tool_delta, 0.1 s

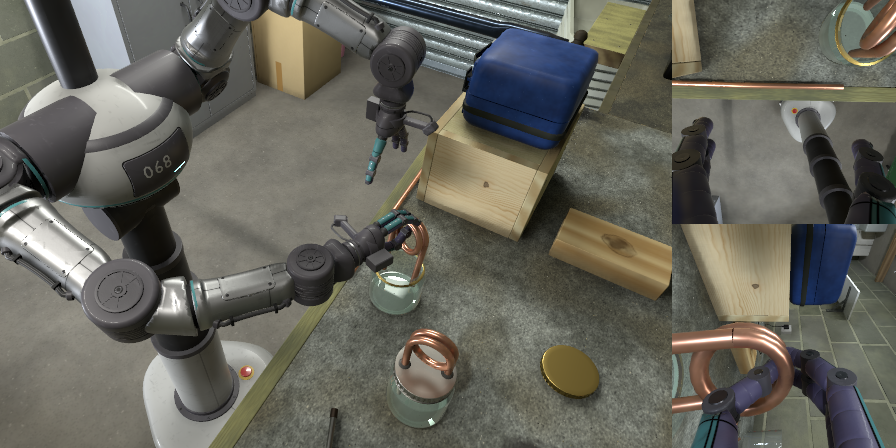R 120 495 478, 82 2 57, -4 -100 8, 0, tips 0 -6 95, 8 4 97, -8 4 97. L 88 468 586, 0 100 0, -55 0 -84, 83, tips 0 50 96, 8 -49 97, -8 -49 97. Camera 652, 2 72 69, 100 -2 0

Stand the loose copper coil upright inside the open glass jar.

R500494500t500525482i500475481m500474479 L500500500
